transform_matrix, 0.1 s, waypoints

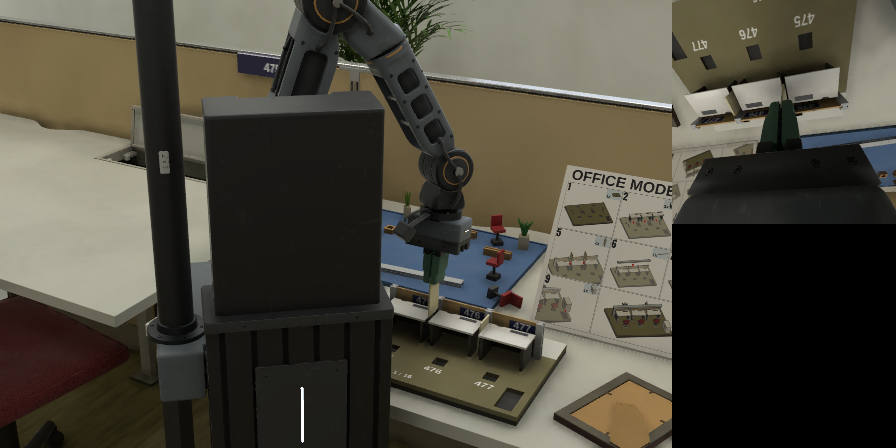R 52 -264 142, -11 9 -99, 65 76 -1, 2. Base. Camera -1267 136 812, 91 -16 -39, -17 -99 0
matrix: -0.752 0.650 -0.108 0.052 0.645 0.760 0.085 -0.264 0.137 -0.005 -0.991 0.142; gripper: 0.002
base: 0.000 0.000 0.000

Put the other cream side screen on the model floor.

matrix: -0.751 0.652 -0.108 0.052 0.646 0.759 0.086 -0.264 0.138 -0.006 -0.990 0.134; gripper: 0.000
